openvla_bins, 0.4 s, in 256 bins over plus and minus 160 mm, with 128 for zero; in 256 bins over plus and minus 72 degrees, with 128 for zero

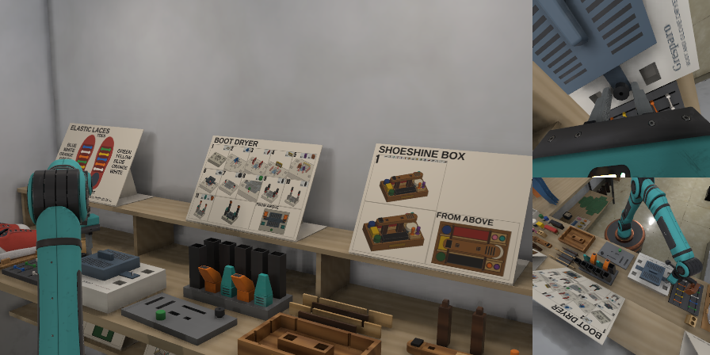R -578 241 1848, 1 98 20, -78 13 -62, 36. Camera 1461, 0 -98 -19

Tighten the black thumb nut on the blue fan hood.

128 128 128 128 47 112 82
